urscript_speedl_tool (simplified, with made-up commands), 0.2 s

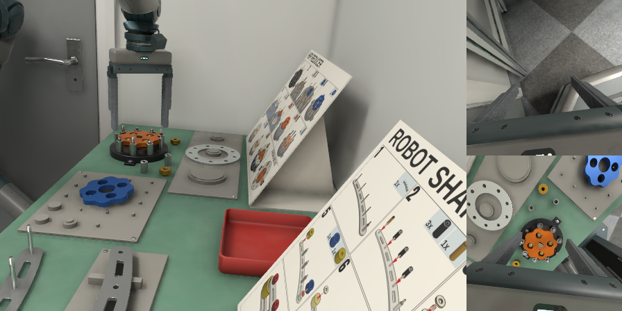R -193 283 936, 0 100 -1, -88 0 -47, 106. L -389 920 1063, 44 89 -12, -25 -1 -97, 128. Camera 1218, 3 35 94, 100 -8 0

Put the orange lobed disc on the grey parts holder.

right: speedl(in_tool([-0.075, -0.008, 0.016, 0.00, 0.00, 1.24]), a=5)
right: rq_move(43)
left: speedl(in_tool([0.000, 0.000, 0.000, 0.00, 0.00, 0.00]), a=5)
left: rq_move(0)
